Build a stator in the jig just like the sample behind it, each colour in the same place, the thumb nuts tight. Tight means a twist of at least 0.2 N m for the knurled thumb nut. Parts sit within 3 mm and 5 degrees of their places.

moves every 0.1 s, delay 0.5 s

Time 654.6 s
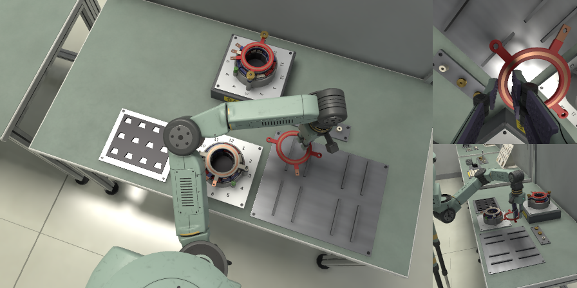C572 R565761337501600501410501456021e480720327

R445505493e455514473
R463508495e470512481
R479510498
R491508499
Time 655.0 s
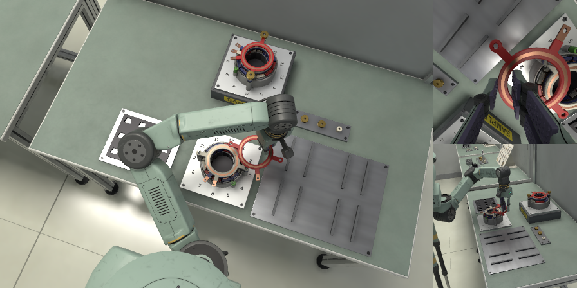C572 R535761333501600501410501456021e452723320

R497503500
hold
hold
R500503500
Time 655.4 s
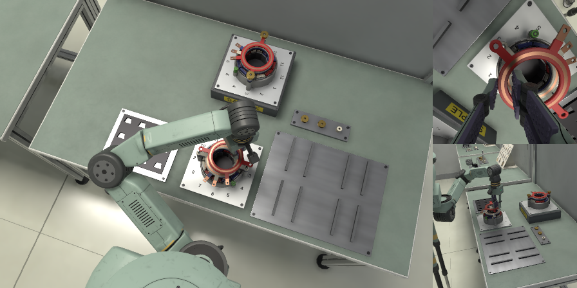C572 R515763331501600500410501456021e433729309

R500506500
R500507500
R500507500
R500507500
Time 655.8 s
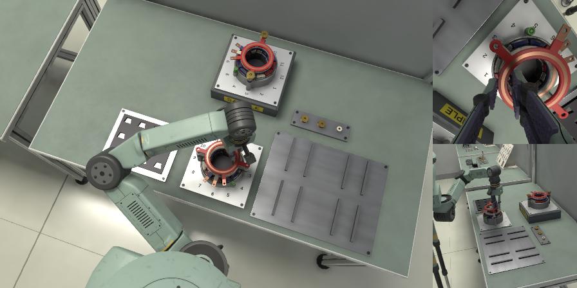C572 R514765331500600500410500456021e431731308

R500507500
R500508500e498498497
R500509500e498496496
R500506499e499496497
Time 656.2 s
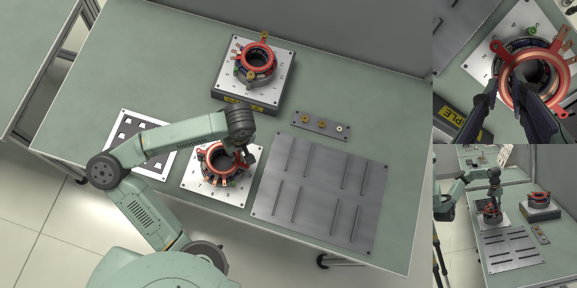C572 R514767331500600500410500456021e431731309

Re500498499
R500500500
hold
R500500500500500500513
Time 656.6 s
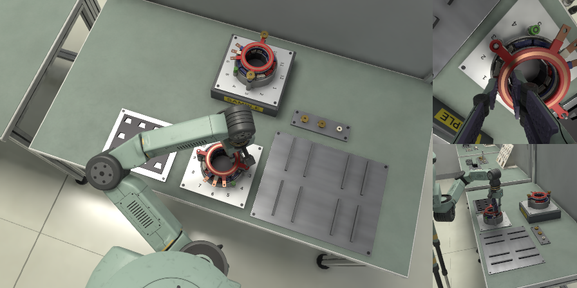C572 R514770331500600500410500456021e430732308

hold
hold
hold
R500498500
R500489500
